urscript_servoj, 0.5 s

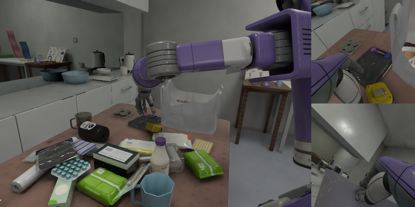R joints 62 92 -39 129 3 -28 88, 539 -300 404, 76 13 -64, 63 11 77, 0, tips 18 36 125, 21 52 126, 4 48 126, -12 46 121. L joints 97 72 -93 91 84 -39 32, 524 352 118, -12 -29 -95, -98 -9 15, 89, tips 15 5 124, 21 -99 125, 4 -99 125, -12 -99 121. Torso joints 446. Base. Camera -292 747 465, 84 -44 -31, -45 -89 4
servoj([1.0863, 1.6041, -0.6810, 2.2534, 0.0549, -0.4913, 1.5420]) # right
rq_move(255) # right
set_thumb([0.018, 0.036, 0.125]) # right
set_index([0.021, 0.052, 0.126]) # right
set_middle([0.004, 0.048, 0.126]) # right
set_ring([-0.012, 0.046, 0.121]) # right
servoj([1.7007, 1.2574, -1.6304, 1.5905, 1.4613, -0.6748, 0.5620]) # left
rq_move(18) # left
set_thumb([0.015, 0.005, 0.124]) # left
set_index([0.021, -0.099, 0.125]) # left
set_middle([0.004, -0.099, 0.125]) # left
set_ring([-0.012, -0.099, 0.121]) # left
set_torso([0.446])
set_base([0.000, 0.000, 0.0000])

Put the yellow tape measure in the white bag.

servoj([1.0885, 1.6066, -0.6780, 2.2556, 0.0603, -0.4920, 1.5396]) # right
set_thumb([0.017, 0.058, 0.117]) # right
set_index([0.020, 0.040, 0.121]) # right
set_middle([0.005, 0.042, 0.122]) # right
set_ring([-0.012, 0.045, 0.121]) # right
servoj([1.6364, 1.1556, -1.7379, 1.5514, 1.3064, -0.5211, 0.7367]) # left
rq_move(19) # left
set_thumb([0.015, 0.005, 0.125]) # left
set_index([0.021, -0.098, 0.125]) # left
set_torso([0.445])
set_base([0.000, 0.000, -0.0003])
